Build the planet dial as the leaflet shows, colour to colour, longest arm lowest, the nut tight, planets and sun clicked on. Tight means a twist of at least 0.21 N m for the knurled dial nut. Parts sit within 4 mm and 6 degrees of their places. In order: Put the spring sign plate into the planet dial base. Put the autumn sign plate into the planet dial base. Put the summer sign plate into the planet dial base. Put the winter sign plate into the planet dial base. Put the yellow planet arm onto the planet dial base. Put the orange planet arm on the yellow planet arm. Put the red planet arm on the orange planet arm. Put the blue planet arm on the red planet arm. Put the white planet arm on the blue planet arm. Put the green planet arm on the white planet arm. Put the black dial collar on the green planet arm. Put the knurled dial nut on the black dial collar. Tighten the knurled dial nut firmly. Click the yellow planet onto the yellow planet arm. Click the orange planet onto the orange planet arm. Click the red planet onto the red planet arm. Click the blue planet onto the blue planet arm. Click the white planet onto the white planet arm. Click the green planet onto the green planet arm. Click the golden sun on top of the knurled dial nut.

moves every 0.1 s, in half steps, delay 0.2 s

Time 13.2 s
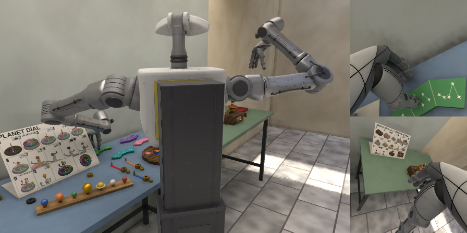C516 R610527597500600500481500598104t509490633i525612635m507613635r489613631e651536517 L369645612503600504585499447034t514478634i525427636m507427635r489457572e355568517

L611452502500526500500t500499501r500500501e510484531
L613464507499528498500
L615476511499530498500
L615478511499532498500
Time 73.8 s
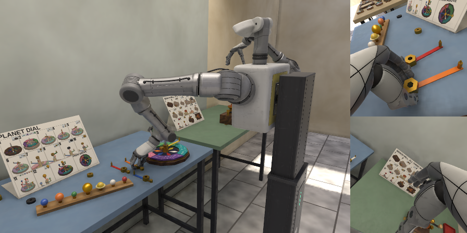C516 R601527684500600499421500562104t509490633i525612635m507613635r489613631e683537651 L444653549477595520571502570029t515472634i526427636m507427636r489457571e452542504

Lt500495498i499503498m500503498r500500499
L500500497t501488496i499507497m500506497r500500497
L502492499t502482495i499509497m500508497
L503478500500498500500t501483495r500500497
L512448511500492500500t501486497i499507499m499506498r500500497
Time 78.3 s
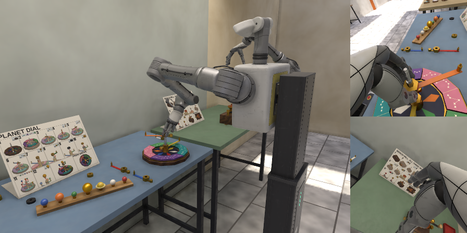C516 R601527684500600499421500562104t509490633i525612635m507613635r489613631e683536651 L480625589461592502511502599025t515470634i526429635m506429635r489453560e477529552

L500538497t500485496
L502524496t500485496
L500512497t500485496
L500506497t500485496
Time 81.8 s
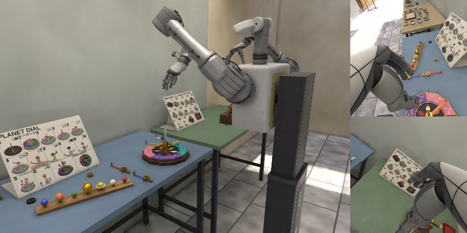C516 R601527684500600499421500562104t509490633i525612635m507613635r489613631e683536651 L488549586469594513543501590044t514479634i526419636m507419635r489457571e489471528

L512624490497516497500e479554544
L511628494497516497500e477564548
L508622494499514498500e475570545
L506616492500514497500e479572544
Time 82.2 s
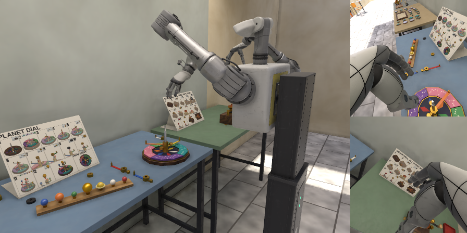C516 R601527684500600499421500562104t509490633i525612635m507613635r489613631e683536651 L492571585471595515553502585044t514479634i526419636m507419635r489457571e485480535

L505606493500512497500e482568538
L502596493500510497500e486566533
L501580494502508499500
L499560496502506499500
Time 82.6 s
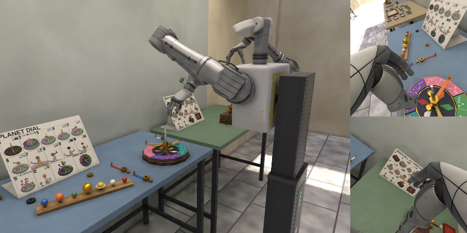C516 R601527684500600499421500562104t509490633i525612635m507613635r489613631e683536651 L493595584474595516560503580044t514479634i526419636m507419635r489457571e481495543

L499530496
hold
hold
hold
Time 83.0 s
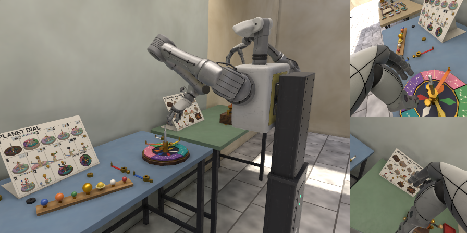C516 R601527684500600499421500562104t509490633i525612635m507613635r489613631e683536651 L492603584475595517562502578044t514479634i526419636m507419635r489457571e480501546

hold
B502506500
B505515500
L496500495 B509526500
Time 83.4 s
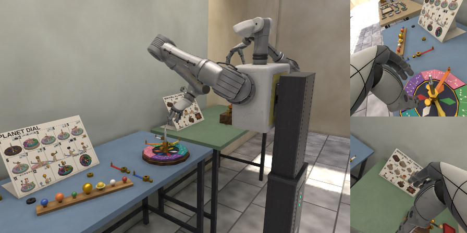C516 R601528684499600499421500562104t509490633i525612635m507613635r489613631e682536650 L492603584475595517562502578044t514479634i526419636m507419635r489457571e479500545

B512536501
B515546501
B517553501
B519559501
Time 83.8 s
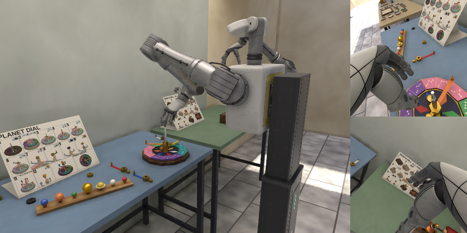C516 R584527673500600499421500562104t509490633i525612635m507613635r489613631e669536642 L476603573475595517562502579044t514479634i526419636m507419635r489457571e466501536

B520562501
B521563500
B521562501
B520560501
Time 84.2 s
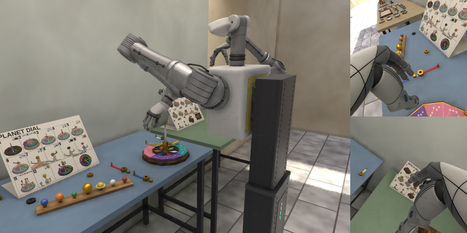C516 R564527660500600499421500562104t509490633i525612635m507613635r489613631e646536627 L456603560475595518562502579044t514479634i526419636m507419635r489457571e443501521

B518556501
L503498497 B516549501
B514541501
B511531500
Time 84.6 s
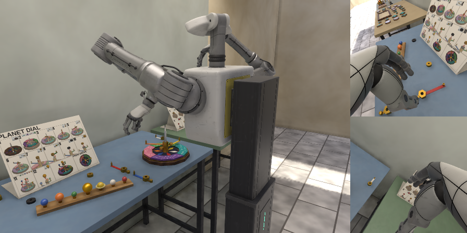C516 R542527645500600500421500561104t509490633i525612635m507613635r489613631e625537613 L434603545475595518562501579044t514479634i526419636m507419635r489457571e422501506

B507521500
B503510500
hold
hold
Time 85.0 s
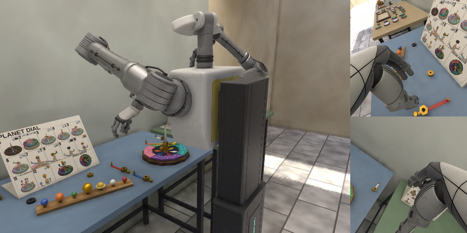C516 R533527640500600500421500561104t509490633i525612635m507613635r489613631e616537607 L426603539475595518562501579044t514479634i526419636m507419635r489457571e414501501

hold
hold
hold
hold
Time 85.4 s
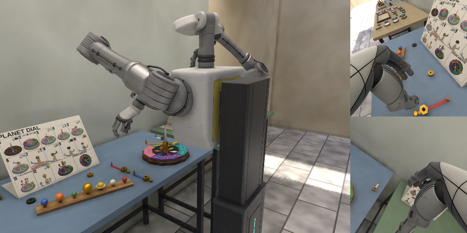C516 R534527641500600499421500561104t509490633i525612635m507613635r489613631e616536607 L426603540475595517562502579044t514479634i526419636m507419635r489457571e414501501

hold
hold
hold
L500536497
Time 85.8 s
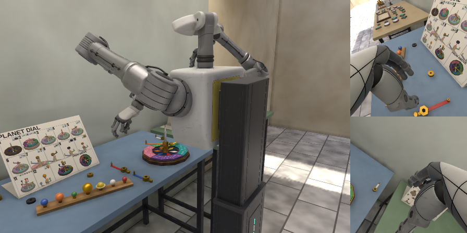C516 R534527640500600499421500561104t509490633i525612635m507613635r489613631e616536607 L426603540475595517562502579044t514479634i526419636m507419635r489457571e414501501

L500574497
L502602496
L505612496
L503606497
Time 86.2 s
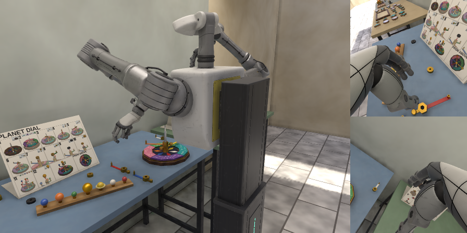C516 R534527640500600499421500561104t509490633i525612635m507613635r489613631e616536607 L426616540475595517561502579044t514479634i526419636m507419635r489457571e413511505

L500590497
L500570497
L500550497
L500526497
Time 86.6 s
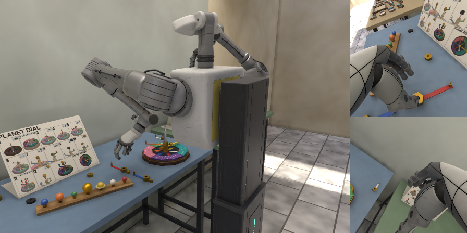C516 R534527640500600499421500561104t509490633i525612635m507613635r489613631e616536607 L426637540475595517561502579044t514479634i526419636m507419635r489457571e414528510

L499508496
hold
hold
L502518499
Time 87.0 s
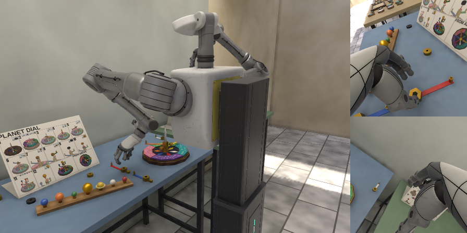C516 R534527640500600499421500561104t509490633i525612635m507613635r489613631e616536607 L426640540475595517562502579044t514479634i526419636m507419635r489457571e414531510

L502540499
L502548499
L502542499e501546502
L502532499e498544494
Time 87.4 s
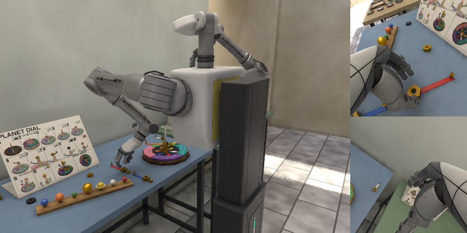C516 R534527640500600499421500561104t509490633i525612635m507613635r489613631e616536607 L427647540475595517562502579044t514479634i526419636m507419635r489457571e415537511

L500520497t500499500i500502500m500502500e492536491
L500510497t501495500i500506500m500505500
L502508496t501492501i500509500m500509500
Lt502490501i500511500m500511500
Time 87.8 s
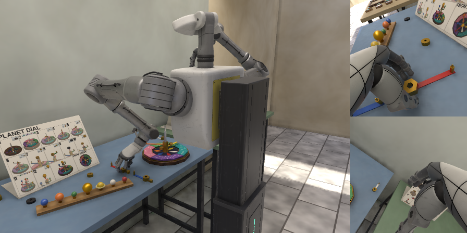C516 R534528640500600499421500561104t509490633i525612635m507613635r489613631e616537607 L427653540475595517561502579041t514478634i526421636m507421635r489457571e413544510

Lt502490500i499506500m500507500
Lt501496500i499500500m500505500
Lt500494498i499504499m500502499r500500499
L500498497t501488496i499507497m499505497r500500497
L500490497t502482494i499511497m499508496
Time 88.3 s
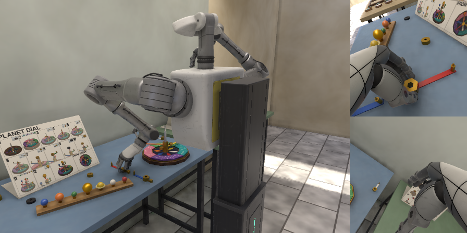C516 R534527640500600499421500561104t509490633i525612635m507613635r489613631e616537607 L427653540475595517562502579027t515471635i525428636m507428636r489457571e414544510

L504478499501496502500t501485496i499508498m499507497r500500497
L516450513501472502500t501488497i499506499m500505499r500500497
L531426531500444500500t500489498r500500497
L544420547500426500500t500487497i499507498r500500497
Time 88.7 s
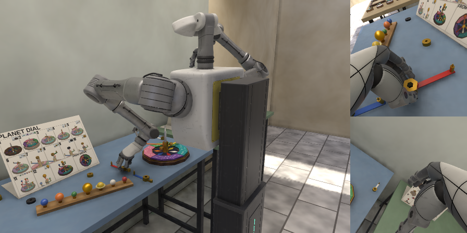C516 R534527640500600499421500561104t509490633i525612635m507613635r489613631e616537607 L429646542472595514550502587025t515470634i526429636m506429635r489456567e414541511

L555420556500416500500t501485496i499509497m500507497r500499497
L559424558499412498500t501483495r500499497
L559432555499412498500t501483495r500499497e541494534
L558438554502412499500t501483495r500499497e540494532
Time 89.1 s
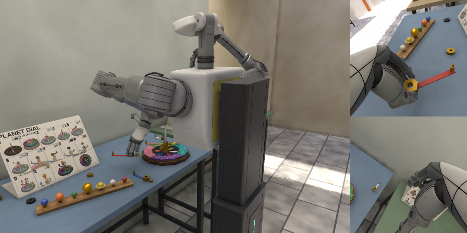C516 R534527640500600499421500561104t509490633i525612635m507613635r489613631e616537607 L439631552469595498499502600025t515471634i526429635m507429635r489456564e421538517

L556438555502412499500t500483495e533494524
L555442553502412499500t500483496r500499499e525496521
L552444553500412500500t500484496r500499499e520494515
L555448550502412499500t500484496e507492505
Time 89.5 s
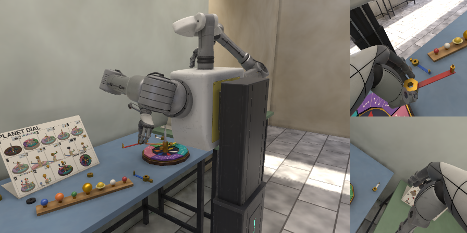C516 R534527640500600500421500561104t509490633i525612635m507613635r489613631e616536607 L452618564476595480439501579025t515470634i526429635m507429635r489455561e427536522

L558444551502412499500t500483495e496486498
L560444554502412499500t500483495e485494492
L562444555502412499500t500483495e476496484
L565452553503418497500t500483495e474498485
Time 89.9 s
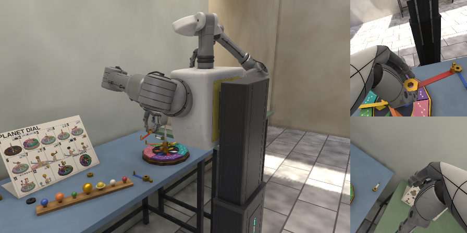C516 R534527640500600499421500561104t509490633i525612635m507613635r489613631e616536607 L465607576492595470404501527025t515470634i526429635m507429635r489454560e427533521

L563460551503426497500t500483495e484484487
L554482543503440497500t500483495e495482494
L539500535502454499500t500483495
L521508519502474499500t500483495i499509498
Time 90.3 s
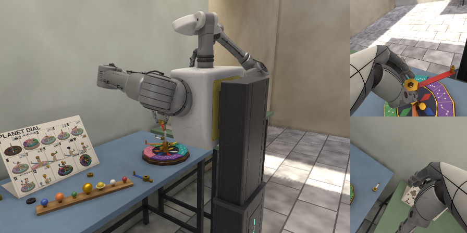C516 R534527640500600499421500561104t509490633i525612635m507613635r489613631e616536607 L478600587509595471403501474025t515470634i526429635m507429635r489454560e423530518

L505508506t500483495
L499504498t500483495
L500502497t499484496
Lt499484496
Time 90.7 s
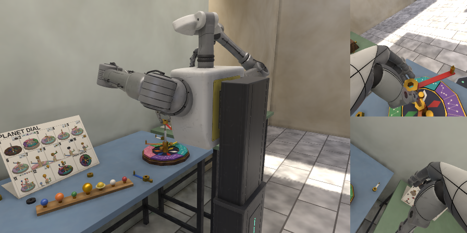C516 R534527640500600499421500561104t509490633i525612635m507613635r489613631e616536607 L481602591512595472407501463025t515470634i526429636m507429635r489454560e423530519

Lt499484495
Lt499483495
Lt499483495
Lt499483495
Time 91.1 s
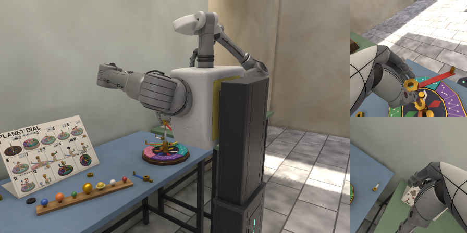C516 R534527640500600499421500561104t509490633i525612635m507613635r489613631e616536607 L481603591512595472407501463025t515470634i526429636m507429635r489454560e423530519

L499498498496500498500t499483495
L497498500492498496500t499483495
L498498501491498495500t499483495
L500500500491500495500t499483495
L499506498t499483495
